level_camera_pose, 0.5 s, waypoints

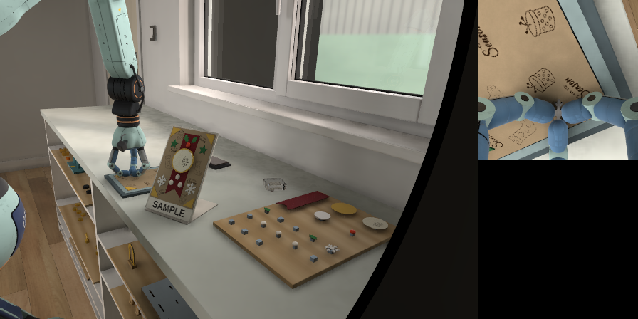R -298 365 930, 0 100 0, -91 0 41, 9, tips 0 -13 131, 11 6 131, -11 6 131. Base. Camera 373, 1 31 95, 100 -4 0
R425591482500600500409500541009t500500500i500500500m500500500 B500500500

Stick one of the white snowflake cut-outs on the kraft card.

R425592482500600500409500542029t500487505i513508505m487507505
